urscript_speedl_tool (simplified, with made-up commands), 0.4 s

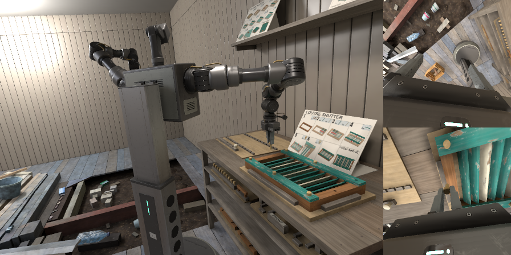R 409 418 1181, 0 100 0, 30 0 -95, 15. L -421 93 1674, 0 100 0, 83 0 -55, 110. Base. Camera 560, -3 24 97, 99 11 0

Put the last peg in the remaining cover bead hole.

right: speedl(in_tool([0.044, 0.232, 0.000, 0.00, -0.01, 0.00]), a=5)
right: rq_move(255)
left: speedl(in_tool([0.000, 0.001, 0.000, 0.00, 0.00, 0.00]), a=5)
left: rq_move(0)
set_base([0.000, 0.000, 0.000])
